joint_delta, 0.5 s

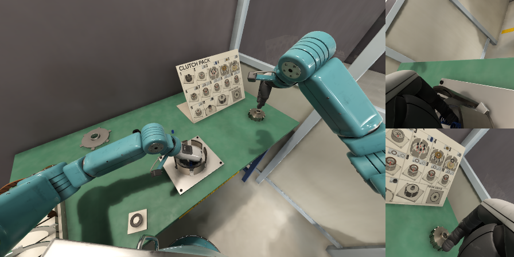R joints 69 30 -44 106 34 -106 54, 557 -190 248, 4 -1 -100, 98 -17 4, 9, tips 15 30 125, 15 63 126, 6 44 74. L joints 43 32 -58 115 50 -67 -17, 405 42 44, 17 4 -98, -19 98 0, 1, tips 15 -35 124, 16 -60 126, 7 -44 69. Torso joints 341. Base. Camera 136 8 545, 67 7 -74, 10 -100 0

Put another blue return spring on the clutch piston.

R500500500500500500500499t500500500i500500500m500500500 L500500500500500500500505t500503500i500496500m500500500 B500500500
